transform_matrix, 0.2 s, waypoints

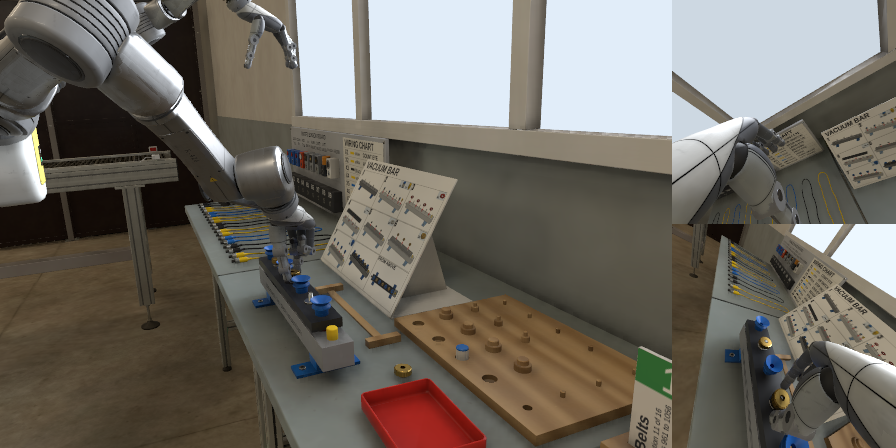R 496 -418 98, 0 0 -100, 79 62 0, 20, tips 15 26 134, 16 76 136, 7 48 69, -12 46 62. L 674 -30 506, 0 0 -100, -100 0 0, 104, tips 9 10 133, 25 -112 135, 6 -113 135, -11 -113 131. Camera 85 -1242 415, 51 82 -24, 84 -54 -5
right matrix: -0.619 0.786 0.002 0.496 0.786 0.619 -0.001 -0.418 -0.002 0.001 -1.000 0.098; gripper: 0.020; thumb: 0.015 0.026 0.134; index: 0.016 0.076 0.136; middle: 0.007 0.048 0.069; ring: -0.012 0.046 0.062
left matrix: 0.000 -1.000 -0.002 0.674 -1.000 0.000 0.002 -0.030 -0.002 0.002 -1.000 0.506; gripper: 0.104; thumb: 0.009 0.010 0.133; index: 0.025 -0.112 0.135; middle: 0.006 -0.113 0.135; ring: -0.011 -0.113 0.131

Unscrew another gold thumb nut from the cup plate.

right matrix: -0.435 0.900 -0.002 0.497 0.900 0.435 0.001 -0.418 0.001 -0.001 -1.000 0.098; thumb: 0.015 0.025 0.134; middle: 0.007 0.047 0.079; ring: -0.011 0.044 0.070
left matrix: 0.001 -1.000 -0.001 0.674 -1.000 -0.001 0.001 -0.029 -0.001 0.001 -1.000 0.506
